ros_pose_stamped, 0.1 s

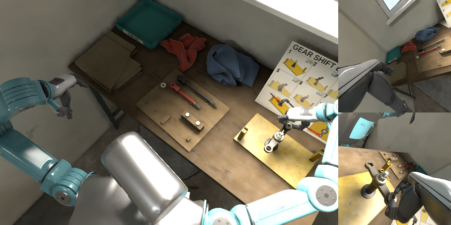R 553 -452 928, 1 3 -100, 18 98 4, 10, tips 18 28 107, 18 63 108, 7 45 64. L 377 276 1159, 0 0 -100, -100 0 0, 96, tips 15 12 123, 21 -106 124, 4 -106 125. Base. Camera 76 -144 1830, 43 16 -89, 24 -97 -5
right_pose: {position: {x: 0.5528, y: -0.4518, z: 0.9284}, orientation: {x: 0.089, y: 0.996, z: 0.018, w: 0.004}}
right_gripper: {position: 0.0104}
right_thumb: {thumb_x: 0.0181, thumb_y: 0.0285, thumb_z: 0.1073}
right_index: {index_x: 0.0177, index_y: 0.0630, index_z: 0.1080}
right_middle: {middle_x: 0.0066, middle_y: 0.0448, middle_z: 0.0642}
left_pose: {position: {x: 0.3774, y: 0.2763, z: 1.1592}, orientation: {x: 0.707, y: -0.707, z: 0.001, w: 0.001}}
left_gripper: {position: 0.0960}
left_thumb: {thumb_x: 0.0152, thumb_y: 0.0120, thumb_z: 0.1231}
left_index: {index_x: 0.0212, index_y: -0.1057, index_z: 0.1242}
left_middle: {middle_x: 0.0041, middle_y: -0.1062, middle_z: 0.1253}
base: {forward: 0.0000, left: 0.0000, turn_left: 0.000}

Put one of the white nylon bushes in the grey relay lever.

right_pose: {position: {x: 0.5527, y: -0.4517, z: 0.9232}, orientation: {x: 0.089, y: 0.996, z: 0.016, w: 0.003}}
right_gripper: {position: 0.0000}
right_thumb: {thumb_x: 0.0176, thumb_y: 0.0302, thumb_z: 0.1062}
right_index: {index_x: 0.0186, index_y: 0.0584, index_z: 0.1062}
right_middle: {middle_x: 0.0066, middle_y: 0.0448, middle_z: 0.0641}
base: {forward: -0.0001, left: 0.0000, turn_left: 0.000}
